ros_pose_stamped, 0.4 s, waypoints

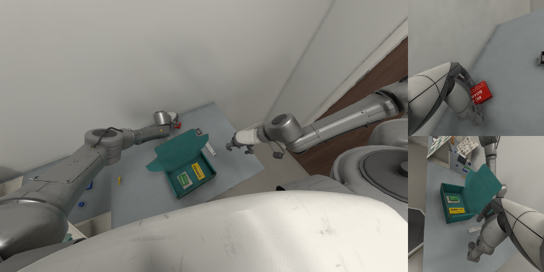R 355 -236 222, 0 0 -100, 46 89 0, 36, tips 13 15 126, 16 87 128, 7 47 80, -11 44 71. L 743 39 3, 2 0 -100, -92 40 -2, 31, tips 14 -17 122, 16 -82 123, 7 -47 80, -11 -43 71. Base. Head -13 58. Camera 121 -19 798, 52 -12 -85, -23 -97 0
right_pose: {position: {x: 0.3552, y: -0.2360, z: 0.2218}, orientation: {x: 0.239, y: 0.971, z: 0.001, w: 0.000}}
right_gripper: {position: 0.0362}
right_thumb: {thumb_x: 0.0134, thumb_y: 0.0148, thumb_z: 0.1264}
right_index: {index_x: 0.0164, index_y: 0.0870, index_z: 0.1277}
right_middle: {middle_x: 0.0068, middle_y: 0.0473, middle_z: 0.0804}
right_ring: {ring_x: -0.0107, ring_y: 0.0437, ring_z: 0.0715}
left_pose: {position: {x: 0.7429, y: 0.0393, z: 0.0035}, orientation: {x: -0.549, y: 0.836, z: -0.006, w: 0.006}}
left_gripper: {position: 0.0313}
left_thumb: {thumb_x: 0.0142, thumb_y: -0.0169, thumb_z: 0.1215}
left_index: {index_x: 0.0164, index_y: -0.0821, index_z: 0.1233}
left_middle: {middle_x: 0.0068, middle_y: -0.0467, middle_z: 0.0803}
left_ring: {ring_x: -0.0106, ring_y: -0.0434, ring_z: 0.0715}
base: {forward: 0.0000, left: 0.0000, turn_left: 0.000}
head: {pan: -0.234, tilt: 1.008}

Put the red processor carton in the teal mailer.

right_pose: {position: {x: 0.3559, y: -0.2357, z: 0.2218}, orientation: {x: 0.239, y: 0.971, z: 0.000, w: 0.000}}
right_thumb: {thumb_x: 0.0137, thumb_y: 0.0147, thumb_z: 0.1264}
right_index: {index_x: 0.0165, index_y: 0.0865, index_z: 0.1273}
right_middle: {middle_x: 0.0068, middle_y: 0.0473, middle_z: 0.0805}
right_ring: {ring_x: -0.0107, ring_y: 0.0437, ring_z: 0.0708}
left_pose: {position: {x: 0.7415, y: 0.0402, z: -0.0020}, orientation: {x: -0.550, y: 0.835, z: -0.006, w: 0.006}}
left_gripper: {position: 0.0215}
left_thumb: {thumb_x: 0.0154, thumb_y: -0.0239, thumb_z: 0.1224}
left_index: {index_x: 0.0177, index_y: -0.0750, index_z: 0.1233}
left_middle: {middle_x: 0.0068, middle_y: -0.0466, middle_z: 0.0796}
left_ring: {ring_x: -0.0106, ring_y: -0.0432, ring_z: 0.0708}
